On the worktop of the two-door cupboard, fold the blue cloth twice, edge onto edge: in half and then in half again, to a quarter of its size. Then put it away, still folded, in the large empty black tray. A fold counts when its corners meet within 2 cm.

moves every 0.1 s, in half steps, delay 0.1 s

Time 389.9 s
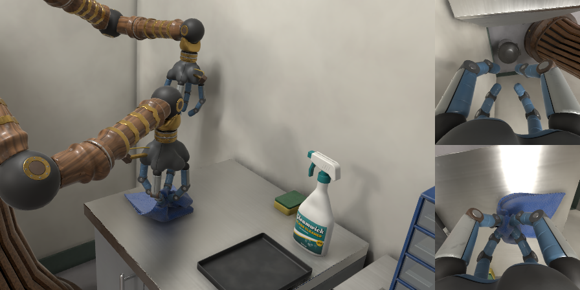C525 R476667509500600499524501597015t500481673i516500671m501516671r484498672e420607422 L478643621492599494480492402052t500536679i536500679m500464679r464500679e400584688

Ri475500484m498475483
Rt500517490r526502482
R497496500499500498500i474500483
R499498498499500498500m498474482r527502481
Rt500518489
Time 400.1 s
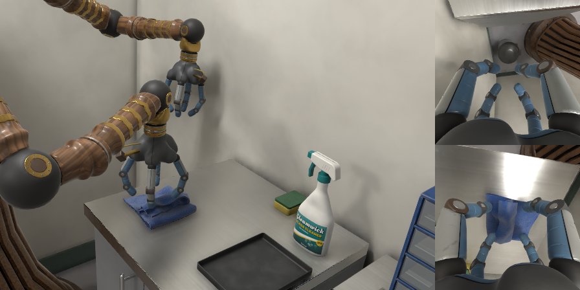C525 R467665514500600500499500600094t500443679i556500679m500557679r443500679e420606421 L478643621491599494480492402052t500536679i536500679m500464679r464500679e400584688

R504510502499508498500t500513500i488500500m500487500r512500500
R501512502499506498500t500505500i489500500m500493500r511500500
R500512500500504500500t500506500i495500500m500494500r505500500
R500510500i496500500m500496500r505500500
R500510500500502500500t500504498i495500498m500494498r504500498e504498502
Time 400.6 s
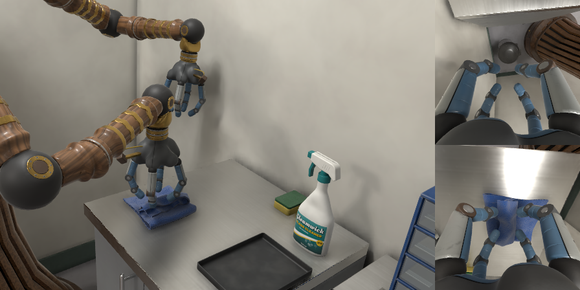C525 R468668515500600499506501600063t500459679i540500679m500541679r459500679e420607423 L478643621491599494480492402052t500536679i536500679m500464679r464500679e400584688

R499514498t500510496i485500494m500485494r514500495
R499514498t500502499i498500499m500497499r501500499
R499514498t500504499i494500498m500493498r506500498
R498516497t500504499i495500499m500495499r505500499
R498518497t500503499i496500499m500496498r505500499
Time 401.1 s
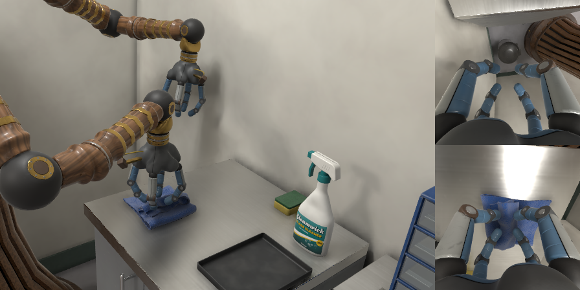C525 R469672515500600499507501600046t500466677i532500676m500532676r467500676e419608424 L478643621491599494480492402052t500536679i536500679m500464679r464500679e400584688

R499518498t500501500i500500501m500499500r501500500
R497510500t500499502i503500502m500503502r497500502
Rt500498502i504500502m500504502r496500502
Rm500504502r496500502
R498500497i502500501m500502501
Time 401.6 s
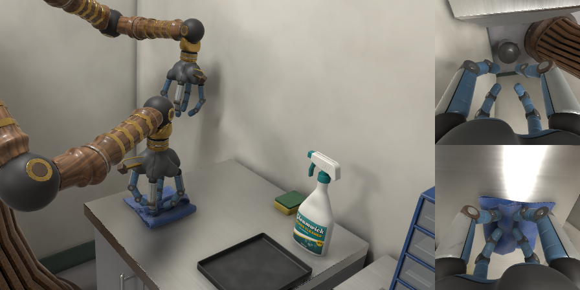C525 R468676515500600499506501600041t500469677i530500677m500529676r470500676e418609424 L478643621491599494480492402052t500536679i536500679m500464679r464500679e400584688

Ri502500501m500502501
Rt500498501i503500502m500503502r498500502
Rt500500501i501500502m500501502
Rt500502499i496500498m500496498r503500499
Rt500513495i481500491m500481491r518500492
Rt500520490i470500484m500470484r529500485
Rt500520490i472500484m500473484r528500484
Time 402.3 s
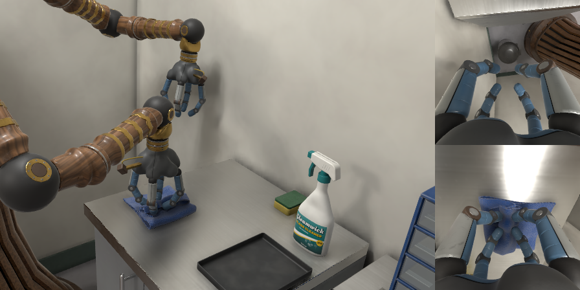C525 R468676515500600499507501600027t500476675i522500674m500522673r476500674e418609424 L478643621491599494480492402052t500536679i536500679m500464679r464500679e400584688

Rt500516491i477500486m500477486r523500486
Rt500515491i478500486m499478486r522502486
R499498498t500516491i476500485m499477485r523502485
Rt500517490i476500484m499476484
Ri475500484r524502484
R497498500t500517489i475500483m499475483
Rt500518489r524502483
Ri474500482m499474483
R498498497r525502483
hold
Rt500519488m499474482r525502482
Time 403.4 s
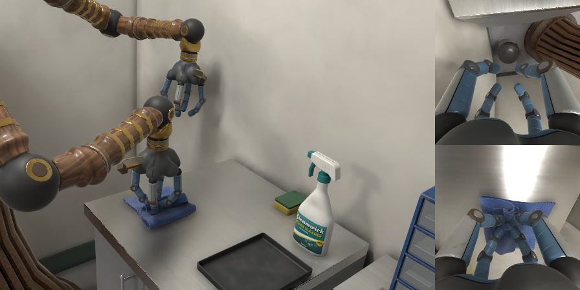C525 R469675515500600499506501600014t500482674i515500672m501515672r485498672e418609424 L478643621491599494480492402052t500536679i536500679m500464679r464500679e400584688

Ri473500482
hold
Ri473500481m499473481r526502482
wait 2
R500488497r526502481
R501478494
R499480496
R499488498502502499500
R495492504502506499500
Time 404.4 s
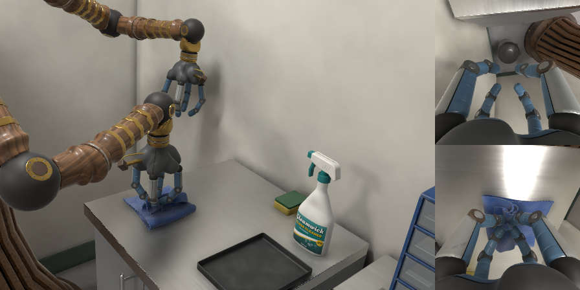C525 R469672514500600499507501600013t500482674i515500673m501515672r485498673e419608423 L478643621491599494480492402052t500536679i536500679m500464679r464500679e400584688

R492496509500510500500
R489498516500516500500
R486498518500518500500
R490498513500512500500
hold
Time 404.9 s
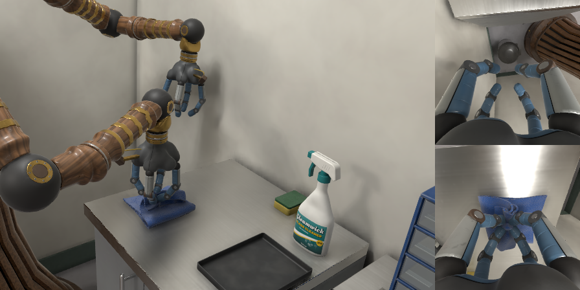C525 R467671518500600500518500598013t500482674i515500673m502515672r485498673e418611426 L478643621491599494480492402052t500536679i536500679m500464679r464500679e400584688

R498500497t500519488
hold
Ri472500481
hold
R500500503t500520487i472500480
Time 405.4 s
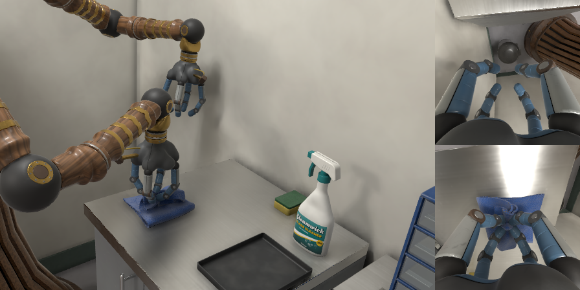C525 R467672518500600500520500598013t500482674i515500673m502515673r485498673e418611427 L478643621491599494480492402052t500536679i536500679m500464679r464500679e400584688

R502502509r526502481
R502504509
R501506504m498472480
R500510500
R499514498
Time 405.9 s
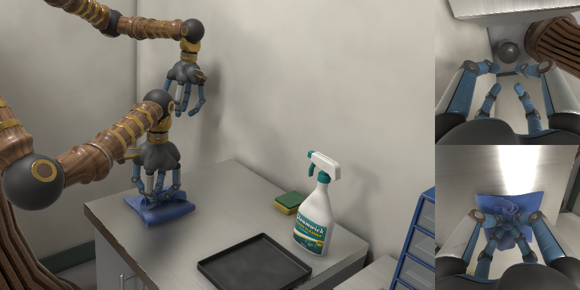C525 R468673520500600500520500598013t500483674i515500673m502515673r485498673e419612429 L478643621491599494480492402052t500536679i536500679m500464679r464500679e400584688

R498512497t500516491i477500485m498477486r521502486
Rt500512493i481500489m498482489r517502490
R497500500t500511494i484500491m498484491r514502491
Rt500503498i494500497m498495497r504502497
Rt500494502i507500503m498507503r492502503
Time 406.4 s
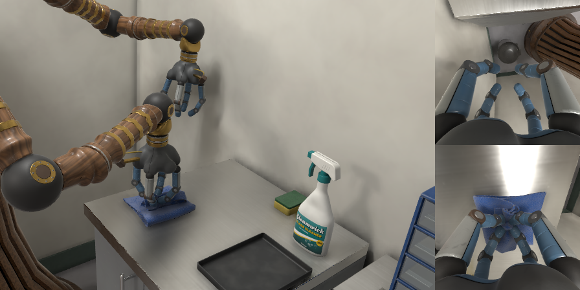C525 R468675520500600500520500598015t500482675i516500674m502516674r484498674e418612429 L478643621491599494480492402052t500536679i536500679m500464679r464500679e400584688

Rt500491504i511500505m498511505r488502505
Rt500491504i512499505m498512505r488502505
Ri510499504m499510504
Rt500494500i508499501m499508501r495500501
Ri503500500m500503500
